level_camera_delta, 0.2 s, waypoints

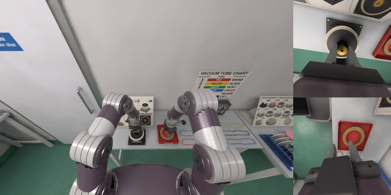R 161 702 355, 0 100 0, -26 0 97, 42. L -85 753 398, 0 100 0, 100 0 0, 31. Base. Camera 1713, 0 69 73, 100 0 0

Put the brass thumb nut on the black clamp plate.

R500500500500500499500 L500502500500496500504 B501500500
